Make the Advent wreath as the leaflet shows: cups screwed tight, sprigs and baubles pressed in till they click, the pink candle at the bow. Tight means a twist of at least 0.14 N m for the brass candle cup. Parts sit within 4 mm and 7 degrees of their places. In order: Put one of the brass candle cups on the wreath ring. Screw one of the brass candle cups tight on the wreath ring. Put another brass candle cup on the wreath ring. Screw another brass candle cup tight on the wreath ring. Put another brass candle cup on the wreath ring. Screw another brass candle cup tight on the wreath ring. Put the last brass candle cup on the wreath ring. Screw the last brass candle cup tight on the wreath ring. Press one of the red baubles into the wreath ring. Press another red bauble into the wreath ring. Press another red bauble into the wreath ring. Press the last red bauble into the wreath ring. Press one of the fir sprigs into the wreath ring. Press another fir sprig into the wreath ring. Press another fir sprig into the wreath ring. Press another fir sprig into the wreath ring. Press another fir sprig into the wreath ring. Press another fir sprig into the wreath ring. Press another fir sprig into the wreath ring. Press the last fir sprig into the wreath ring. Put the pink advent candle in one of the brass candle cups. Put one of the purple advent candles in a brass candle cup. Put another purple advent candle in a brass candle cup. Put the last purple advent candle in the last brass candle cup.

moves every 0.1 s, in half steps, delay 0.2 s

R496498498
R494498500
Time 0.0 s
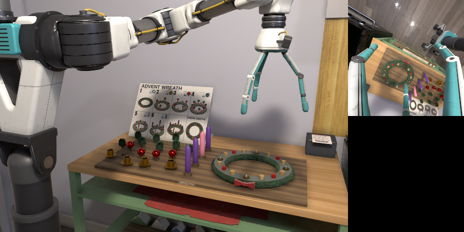C515 R564547455500600501408500538175t500404700i583548700m417548700e491492510

R485504500498504504500e503494497
R471510501497508512500e498488499
R451520504493512523500e491478501
R431524506487516532500e484470502
R409528506481520537500e472458504
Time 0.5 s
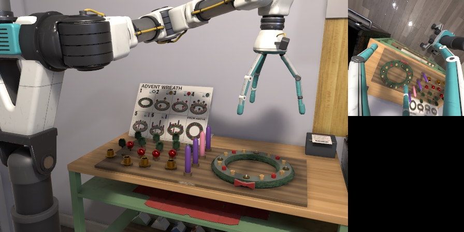C515 R561548455496600500409496541175t500404700i583548700m417548700e490491510

R392522506472520543500e466452504
R379514501464518546500e458442502
R374500496454514544500e453434498
R375484490445508540500e448432496
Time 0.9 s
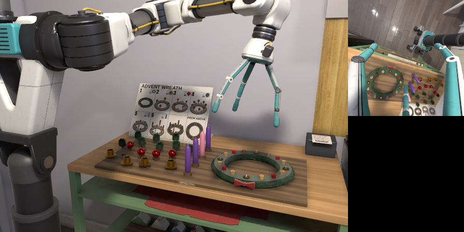C515 R544553456473596490417482552175t500404700i583548700m417548700e485484511

R383466481438502535500e445430493
R397450473433494527500e444434490
R418436467429486516500e441434487
R441424465429478506500e440438484
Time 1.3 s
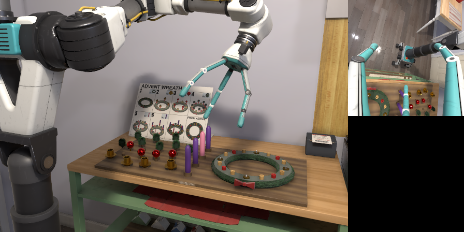C515 R522549453451579463424481562175t500404700i583548700m417548700e474472511

R466416467431472494500e440444482
R485414472438468488500e445450482
R502416479445466482500e449458482
R510422485454468479500e457466483
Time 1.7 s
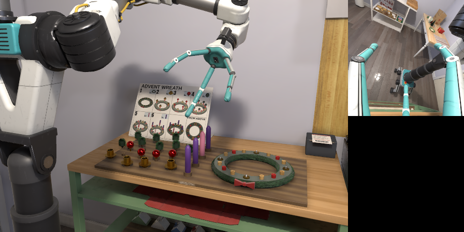C515 R512535445456555429417504555175t500404700i583548700m417548700e462461509

R516432492463470479500e465474486
R517444496473476482500e474480489
R511460500479482487500e486488492
R506476500488490493500
